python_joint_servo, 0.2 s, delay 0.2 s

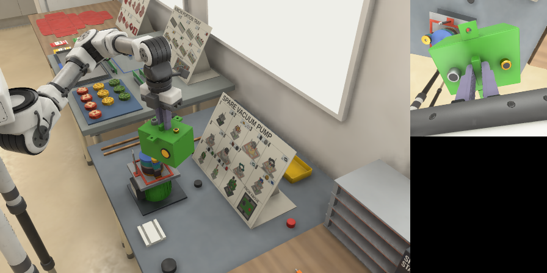R joints -44 105 67 119 65 102 73, 600 -122 363, 1 0 -100, 45 -90 0, 12. Torso joints 688. Base. Camera 312 -935 953, 36 71 -60, 88 -48 -3
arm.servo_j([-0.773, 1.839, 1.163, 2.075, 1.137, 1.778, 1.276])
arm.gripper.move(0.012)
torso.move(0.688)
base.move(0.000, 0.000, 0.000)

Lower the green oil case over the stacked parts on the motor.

arm.servo_j([-0.942, 1.839, 1.119, 2.144, 1.095, 1.787, 1.644])
arm.gripper.move(0.000)
